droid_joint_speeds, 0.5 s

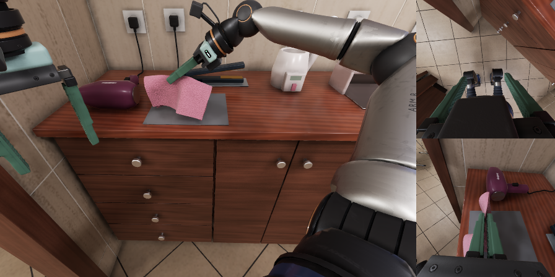R joints -18 114 29 93 138 -49 146, 530 -338 972, 64 48 -60, 62 -78 3, 4. L joints 132 -3 -102 62 -47 98 -116, 408 -47 972, 0 0 -100, 0 -100 0, 80. Torso joints 126. Camera 102 -60 1159, 57 -54 -62, -69 -72 0

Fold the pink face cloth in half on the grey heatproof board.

[0.13, 0.02, -0.12, 0.14, -0.12, 0.09, 0.30, 1.00, 0.00, 0.00, 0.00, 0.00, 0.00, 0.00, 0.00, 0.00, 0.000]
